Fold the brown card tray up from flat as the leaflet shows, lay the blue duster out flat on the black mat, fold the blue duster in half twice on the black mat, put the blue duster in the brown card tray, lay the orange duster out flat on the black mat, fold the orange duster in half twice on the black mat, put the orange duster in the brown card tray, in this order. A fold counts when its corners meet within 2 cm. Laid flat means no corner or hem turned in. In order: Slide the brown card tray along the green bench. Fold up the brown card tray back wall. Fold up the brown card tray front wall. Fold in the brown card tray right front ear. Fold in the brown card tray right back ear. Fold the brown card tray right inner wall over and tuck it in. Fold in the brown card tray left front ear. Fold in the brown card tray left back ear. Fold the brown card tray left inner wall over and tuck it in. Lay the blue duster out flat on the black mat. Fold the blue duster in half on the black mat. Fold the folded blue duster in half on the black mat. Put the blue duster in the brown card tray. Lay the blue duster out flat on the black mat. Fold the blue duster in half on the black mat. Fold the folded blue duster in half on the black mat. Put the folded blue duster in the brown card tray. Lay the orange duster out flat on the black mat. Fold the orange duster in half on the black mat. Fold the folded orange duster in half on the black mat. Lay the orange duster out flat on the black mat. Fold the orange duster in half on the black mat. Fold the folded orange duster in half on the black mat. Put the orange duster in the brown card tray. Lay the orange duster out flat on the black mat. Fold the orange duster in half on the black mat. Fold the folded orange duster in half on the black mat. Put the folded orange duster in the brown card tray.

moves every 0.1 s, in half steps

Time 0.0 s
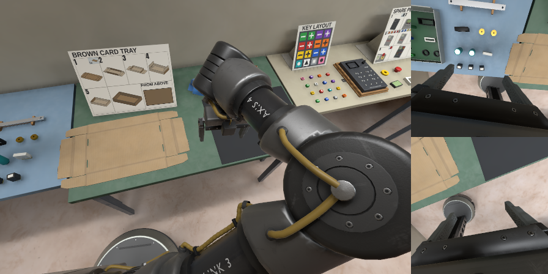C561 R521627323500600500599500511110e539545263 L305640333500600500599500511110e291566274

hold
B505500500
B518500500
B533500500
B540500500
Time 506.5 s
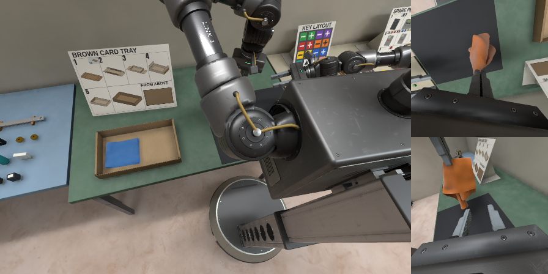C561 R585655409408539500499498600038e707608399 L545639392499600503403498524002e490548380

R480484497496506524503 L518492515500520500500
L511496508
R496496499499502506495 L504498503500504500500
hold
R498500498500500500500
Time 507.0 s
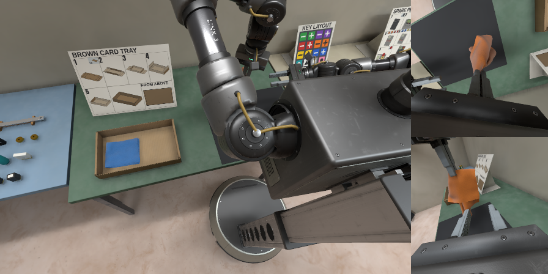C561 R581652409403526503503501600041e707613397 L548638395499600503407498536002e493547380

R500500498500500500505
hold
hold
hold
hold
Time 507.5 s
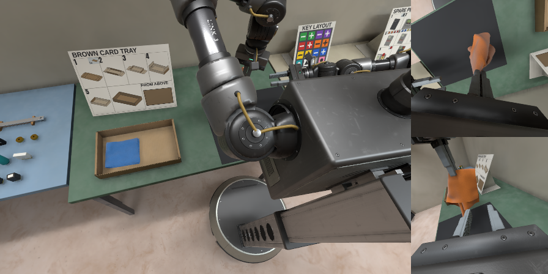C561 R581652409403526503503501600036e707613397 L548638394499600503406498535002e493546380

R498500498
hold
hold
hold
hold
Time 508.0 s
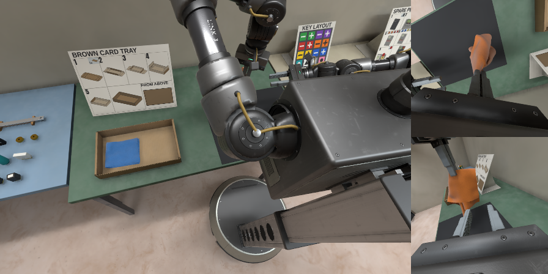C561 R581652408403526503503501600036e707613397 L548638394499600503406498535002e493546380

hold
hold
hold
hold
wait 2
R500500500500498500500 L500498502500508500500
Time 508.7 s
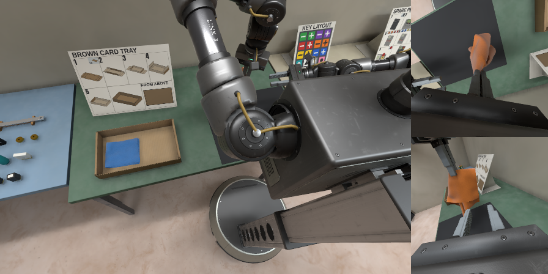C561 R581652408403526503503501600036e707613397 L548638395499600503407498536002e493546380

R498502500 L497496504500516500500
R496502497502496502500 L497494506500526502500
R494504497501496504500 L497492508500534502500
R494504497499496504500 L497490508500540502500
R494504499499496504500 L496490510500540500500
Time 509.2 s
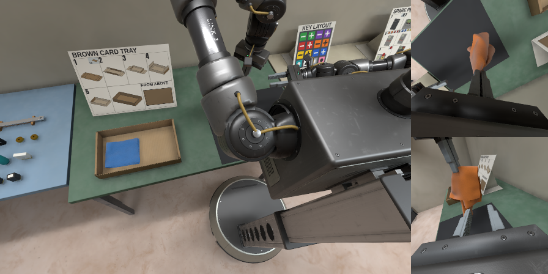C561 R580653408403524500500501600036e706614397 L548637396499600503417497556002e493546380

R494502497499494504500 L496492510500540500500
R494504497499494504500 L496492510500538502500
R494504497499494504500 L496492510500538502500
R496504497499496506500 L497490508500538502500
R496504497499496506500 L497490508500540500500
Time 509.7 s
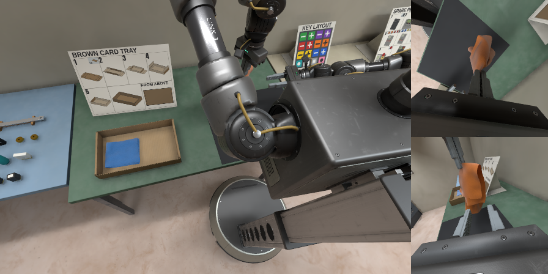C561 R579654407402519495496501600036e705616398 L547634399499600503443497582002e492544379

R494504497501494504500 L497492508500540500500e501488492
R492504499501494504500 L496492510500538502500
R494504497499496504500 L496490510500538502500
R496504497499496504500 L499490508500540502500
R496502497499494504500 L497492508500540502500
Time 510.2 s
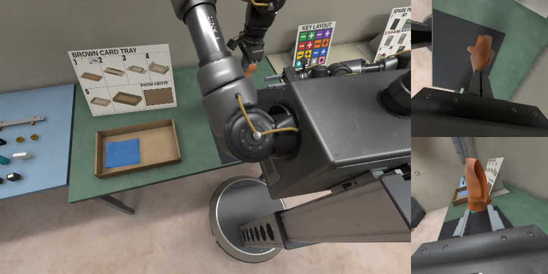C561 R578655407402516491491501600036e703618398 L546632401499600503474497596002e493542378

R494504497499494504500 L496492510500538502500
R492504497499496504500 L496492510500538500500
R494504497499496504500 L496492510500538500500
R494504497499494504500 L497492508500540502500
R494504497501494504500 L497492508500540502500
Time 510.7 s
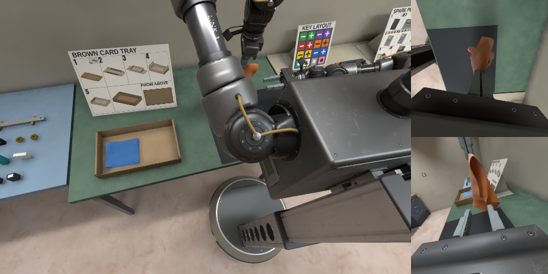C561 R576656406402512486486501599036e701620399 L545630403499600503507497600002e493540377

R494504497501496504500 L496492510500538502500
R494504497499496504500 L494492509500538500500
R494504497499496504500 L495492507500538500500
R496504499499496504500 L497492506500532500500
R498502498 L499494506500522502500
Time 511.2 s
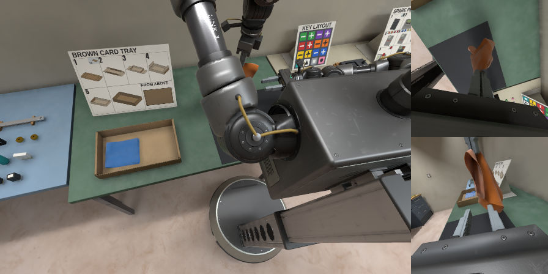C561 R575657406402509483483501599036e699622399 L544628405500600503537497593002e492539376

R500500500500498502500 L502496502500512502500
R500500500
hold
L498500500
hold
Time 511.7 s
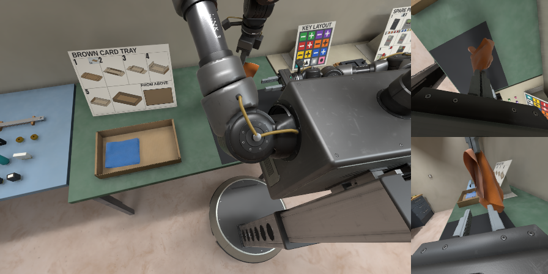C561 R575657406402509482482501598036e698622399 L544628405499600503540498592002e493538376

hold
hold
hold
hold
hold
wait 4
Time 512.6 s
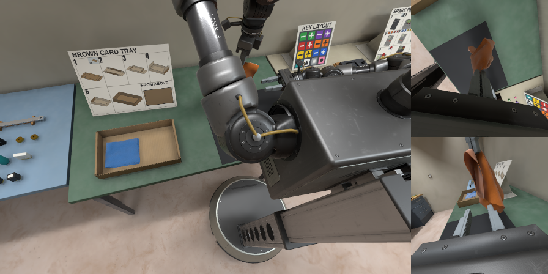C561 R575657406402508482482501598036e698622399 L544628405499600503540498592002e493539376

R488500500500500500503
R476500500500498500495
R459502501500496500500
R451502502500496500489e452504520
R443502501
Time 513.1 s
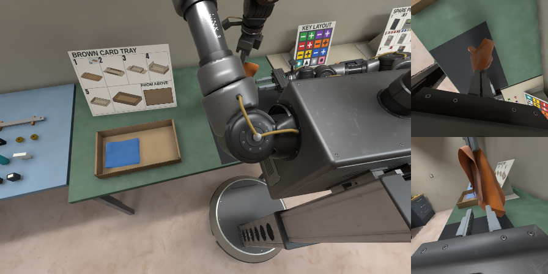C561 R567658406402508480480501598028e692623402 L544628405499600503540498592002e493538376

R443502501500498500500
R442504496
R446504493
R455504490
R469502493500500498503
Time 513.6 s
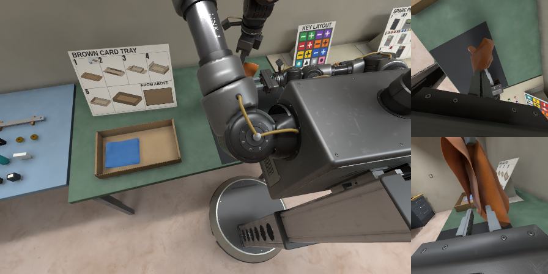C561 R555658405403508479479501598028e680627404 L544628405499600503540498592002e493538376

R483502495
R494500499
R500500500500500500495
R500500500500500500481
hold
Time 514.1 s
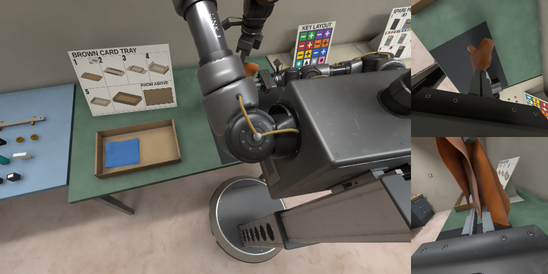C561 R552659405403509479479501598012e678627405 L544628405499600503540498592002e493538376

hold
hold
R500498498500500500488
hold
hold
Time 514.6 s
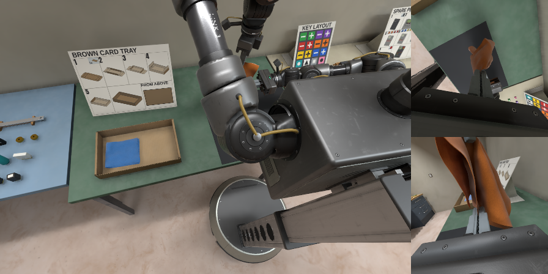C561 R552658404403509479479501598002e678627405 L544628405499600503540498592002e493538376

R500500500
hold
hold
hold
hold
R525490506504500487500
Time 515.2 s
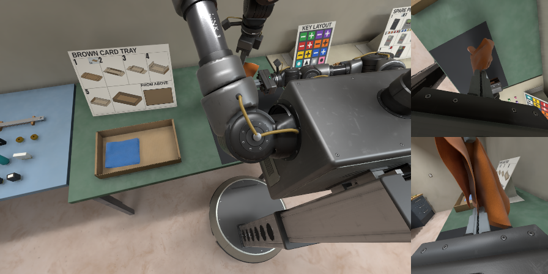C561 R552659404403510479479501598002e678627405 L544628405499600503540498592002e493538376

R551480513507500471500e543420523
R564470519508500463500 L500498500500502500500e503494496
R560466514509498461500
R553460513509498461500
R545454510509498459500
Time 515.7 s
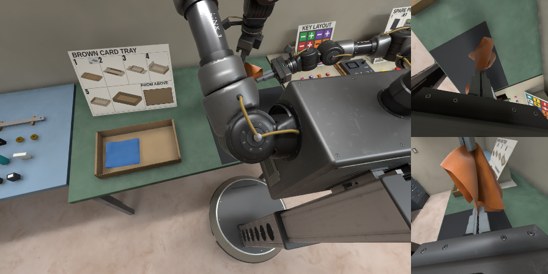C561 R567650408410540481479500598002e688605410 L544628405499600503541498591002e493538375

R537452508509498459500
R533448508509498459500 L500500500500500500514
R528444505509498461500 L500500498500500500513
R522440504509498461500e465376504 L500500498500500500527
R517438505509498459500
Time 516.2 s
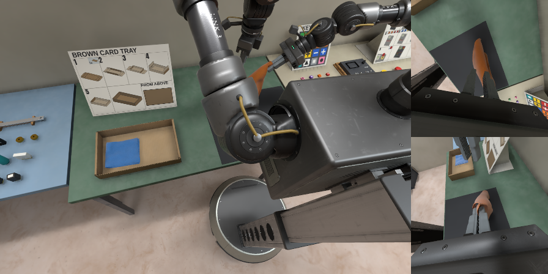C561 R574637410429569484478500598002e685577412 L545628405499600503541498591024e493538375

R515442505509498461500 L496500499500496500500
R510452502507498469500 L487496496496484497500
R506468499506500479500 L473492491494468497500
R503470496505500481500 L456486484494446497500
R503466496508500477500 L443484478498430500500
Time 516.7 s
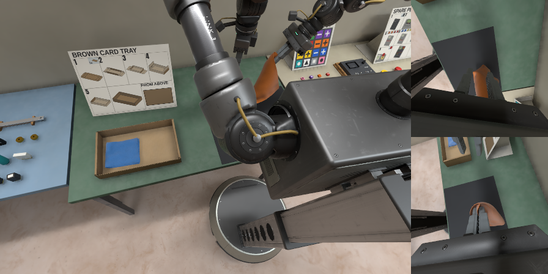C561 R577627410447584488478499597002e676557410 L538626403500600500515500599032e488539373

R503460496510500475500 L433484475500422500500e441496466
R503460492511500473500 L433488475500420500500e448484459
R505460493511500473500 L437494477500418500500e456482458
R509462495509500473500 L445502479498418500500
R509460497508500475500 L450508482498420500500
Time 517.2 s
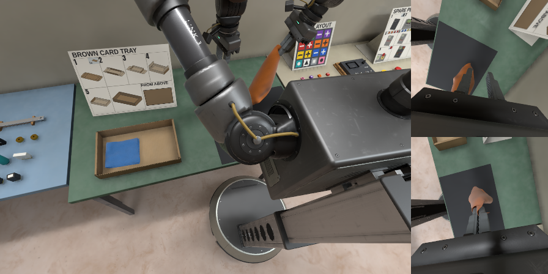C561 R578617409467594496477496597002e664540405 L523625397501600500448500586032e475537364

R507460497508500475500 L454518482498422500500
R505458497511498473500 L458530483499420494500e450530473
R505460495510498475500 L462540484500420486500
R505466495508500479500 L470540485500420476500
R503476496505502485500 L478536486499426469500
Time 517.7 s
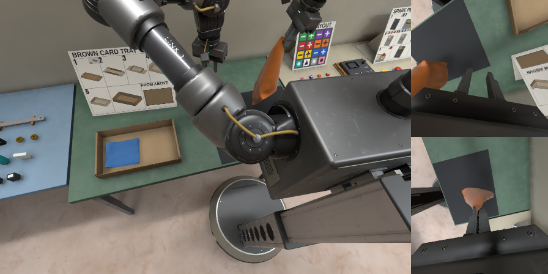C561 R579608408486599503476494597002e652527397 L514633394512599502406511533032e461546356

R502488500504500490500 L487522492500452478500
R502496500 L494510497500480490500
hold
hold
hold
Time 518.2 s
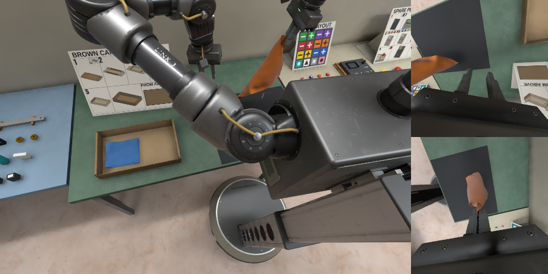C561 R580607408488599504475493597002e649525395 L513635393519598504403518519032e454552350

hold
hold
R496500499
L500500500
hold
